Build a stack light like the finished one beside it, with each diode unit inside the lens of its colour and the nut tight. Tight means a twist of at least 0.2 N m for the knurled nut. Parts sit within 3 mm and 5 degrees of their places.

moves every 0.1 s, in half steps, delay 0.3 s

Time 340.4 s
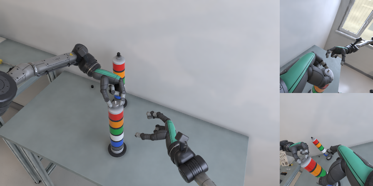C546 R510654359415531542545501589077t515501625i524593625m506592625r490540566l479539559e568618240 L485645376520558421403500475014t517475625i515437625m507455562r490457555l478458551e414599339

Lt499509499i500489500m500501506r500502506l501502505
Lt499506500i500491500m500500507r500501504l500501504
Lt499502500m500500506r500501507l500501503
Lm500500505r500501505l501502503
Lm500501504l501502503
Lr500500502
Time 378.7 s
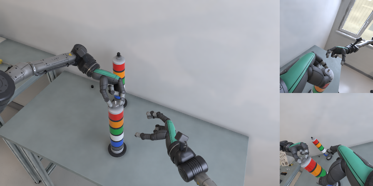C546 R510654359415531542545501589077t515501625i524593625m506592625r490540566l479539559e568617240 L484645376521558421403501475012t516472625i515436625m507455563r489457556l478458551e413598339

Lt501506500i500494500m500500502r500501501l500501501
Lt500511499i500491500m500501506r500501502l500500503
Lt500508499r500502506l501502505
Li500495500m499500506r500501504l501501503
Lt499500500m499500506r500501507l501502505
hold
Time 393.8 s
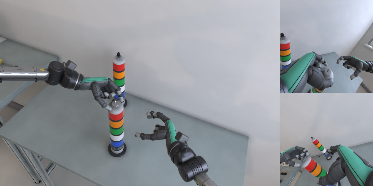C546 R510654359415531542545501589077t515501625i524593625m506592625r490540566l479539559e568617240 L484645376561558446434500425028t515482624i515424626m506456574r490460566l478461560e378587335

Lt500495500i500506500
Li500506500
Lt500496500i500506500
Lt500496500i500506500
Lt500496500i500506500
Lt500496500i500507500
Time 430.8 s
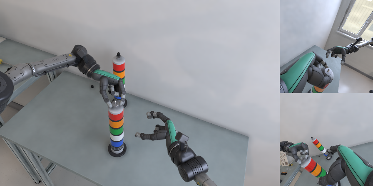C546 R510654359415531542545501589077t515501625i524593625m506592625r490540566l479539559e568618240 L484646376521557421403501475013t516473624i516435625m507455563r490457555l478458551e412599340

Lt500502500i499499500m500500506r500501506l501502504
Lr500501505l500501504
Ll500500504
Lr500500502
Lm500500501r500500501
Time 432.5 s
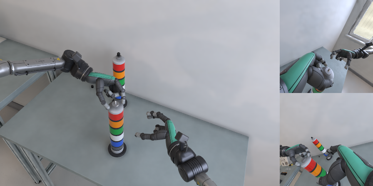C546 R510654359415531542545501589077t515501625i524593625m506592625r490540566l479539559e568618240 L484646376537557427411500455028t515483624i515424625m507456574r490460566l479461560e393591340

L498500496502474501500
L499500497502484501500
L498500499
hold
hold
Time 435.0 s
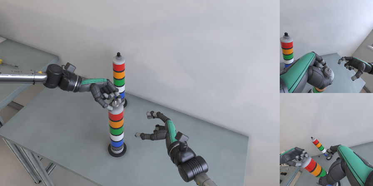C546 R510654359415531542545501589077t515501625i524593625m506592625r490540566l479539559e568618240 L484646376564558450438501422017t516477624i515433626m507456574r490460566l479461560e376586335

Lt500496500i500501499
Lt500496500
Lt500496500
Lt500495500
Lt500495500i500499500
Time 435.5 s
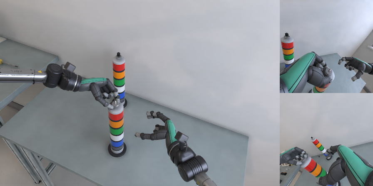C546 R510654359415531542545501589077t515501625i524593625m506592625r490540566l479539559e568618240 L483646376564558450438501422011t515472624i515437625m507456575r490460566l479461560e376586335

L507502497500514500500t500495500
L510502499500538500500t500494500
L511502502499538502500t500494500
L507502500499520502500t501489496i501511497m499501499
L504502498500506500500t502472488i504527490m500500497r500500498l501500498
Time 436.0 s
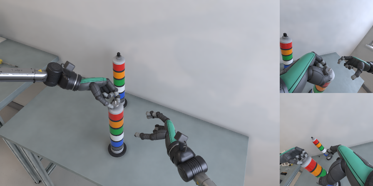C546 R510654359415531542545501589077t515501625i524593625m506592625r490540566l479539559e568618240 L483646376563558448435501424009t515469625i515434626m507456575r490460566l478461560e377587335

Lt504459478i507538481r500500497
Lt505458477i508537479m500500497r500500497l501500497
Lm500500497r500500497
Lr500500497l501500498
Lt508469482i507531481m500500497r500500497l500500498
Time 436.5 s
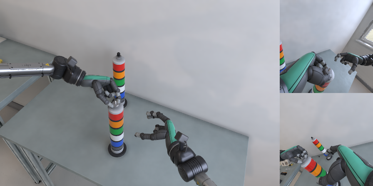C546 R510654359415531542545501589077t515501625i524593625m506592625r490540566l479539559e568618240 L483646376552558437423500437004t515466624i516438624m507456572r490460564l479461558e384589337

Li506528483m500500497r500500497l500500498
Lt509483489i504520488r500499497l500500498
Lt509483490i504519490m500500497l500499498
Li504519489r500499498l500499498
L507502469i504520488m500500497r500499498l500499498
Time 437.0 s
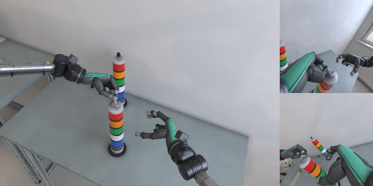C546 R511655360415531542545501589077t515501625i524593625m506592625r490540566l479539559e568618240 L483646380553558438424501435000t510444615i518454618m507454569r490460559l479461555e384589338

Lm500500497
Lr500499499l500499499
Lr499498499l500499499
Lm500501498l500499499
hold
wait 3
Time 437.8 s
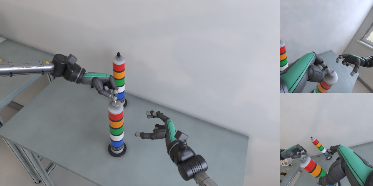C546 R510654360415531542545501589077t515501625i524593625m506592625r490540566l479539559e568618240 L483646380553558438424501435000t510444616i518453619m506453565r489457555l478458551e384589338

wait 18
L501500475
L494498483t508488493i503516491
L490498489t508491495i503514493
L487500495t508494497i502512494
L485500498t508495498i502511495
L486500501t507496499i502510495
Lt506505502i500503498m500501500r500501502l500501501
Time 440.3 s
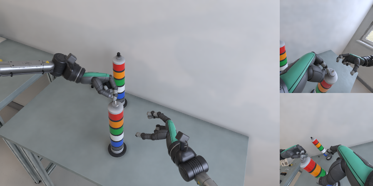C546 R511654359415530542545501589077t515501625i524593625m506592625r490540566l479539559e568618240 L482645380552558437423501436000t510444616i518452621m506453565r489457555l478458551e385589338

Lt504523506i498487502m500503505r501502506l501502506
L490500501t503535507i497475503m500504507r500502509l501502505
Lt503534507i497475504m500502507r500502507l500501507
Lt504521503m500500505r500501505l500501504
hold
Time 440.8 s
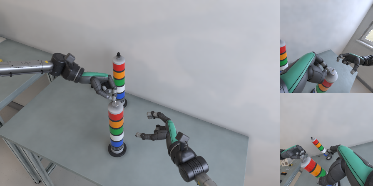C546 R511654359415530542545501589077t515501625i524593625m506592625r490540566l479539559e568618240 L481645380552558437423500437000t509454619i517446622m507456568r490459559l479460554e385589338

Li500499500
hold
hold
hold
hold
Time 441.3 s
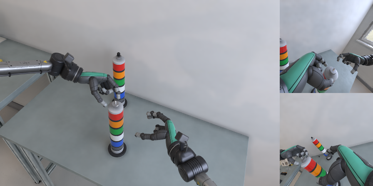C546 R511654359415531542545501589077t515501625i524593625m506592625r490540566l479539559e568618240 L480645380552558437423500436028t515483624i515424625m507456574r490460566l479461559e384589338

hold
L502500497500494500500
L505500491500488500500
L507500485500482500500
L508500484500480500500
L509500485500478500500
L509500485500480500500
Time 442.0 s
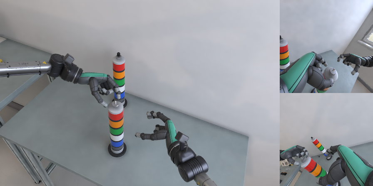C546 R511654359415531542545501589077t515501625i524593625m506592625r490540566l479539559e568618240 L481645380554558439425500434028t515483624i515424625m507456574r490460566l479461559e382589337

L508500486500484500500
L505502491500488500500
hold
hold
hold
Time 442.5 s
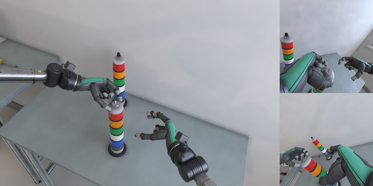C546 R510654359415531542545501589077t515501625i524593625m506592625r490540566l479539559e568618240 L483646376564558449437500422028t515483624i515424625m507456574r490460566l479461559e376586334

Lt500494500i500505500
hold
Lt500495500i500505500
Lt500496500i500506500
Lt500496500
Lt499496500i500506500
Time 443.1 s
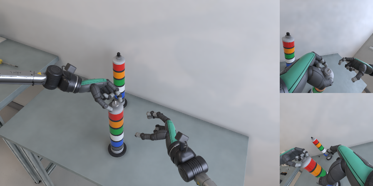C546 R510654359415531542545501589077t515501625i524593625m506592625r490540566l479539559e568618240 L484646376566558451440500420022t515479624i515428626m507456574r490460566l479461559e375586334

Lt499496500i500506500
Lt500495500i501506500
Lt500495500i501507500
Lt500495500i501508500
L503500499500508500500t500495499i500507498
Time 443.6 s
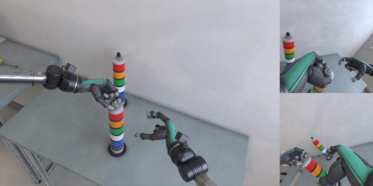C546 R510654359415531542545501589077t515501625i524593625m506592625r490540566l479539559e568618240 L484646376566558451440500420013t515473625i515435626m507456574r490460566l479461559e375586334

L504500500500526500500t502484495i503518493m500500497r500499498l500499498
L507500504500546500500t503470488i506531485r500500497l501500497
L508500507500560500500t504468487i507534484m500500497r500500497l501500497
L508500507500566500500m500500497r500500497l501499498
L506498506500560500500t502468486i506531485m500500497r500500497l500500498
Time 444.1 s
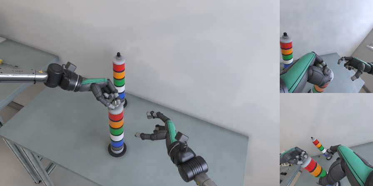C546 R510654359415531542545501589077t515501625i524593625m506592625r490540566l479539559e568618240 L484646376562558446434500425006t515468624i515439626m507456574r490460566l479461559e378587335

L504498505500548500500t501467485m500500497r500500497l500500498
L499498506500528500500m500500497r500500497l500500498
hold
L495498513t501470486i505527486m500500497r500499497l500499498
hold
